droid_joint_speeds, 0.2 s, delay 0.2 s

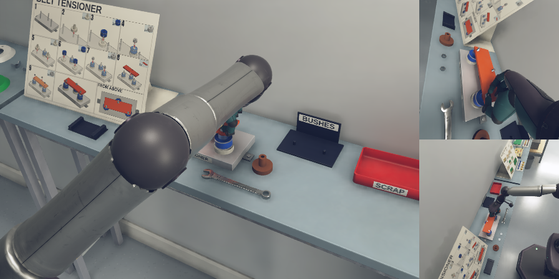R joints 50 49 55 75 -7 55 -63, 625 -73 957, -1 0 -100, 59 81 -1, 1, tips 18 34 105, 19 58 108, 7 43 71, -10 40 63, -21 39 57. Torso joints 606. Base. Camera -100 -523 1641, 64 43 -64, 52 -85 -6

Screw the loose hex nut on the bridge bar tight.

[-1.14, -0.59, -1.36, 0.38, -0.31, -0.60, 2.07, 1.00, 0.000, 0.000, 0.000, 0.000, 0.000, 0.000, 0.000, 0.000, -0.014, 0.001, 0.000, -0.013, -0.003, -0.001, -0.007, -0.001, 0.000, 0.000, 0.00]
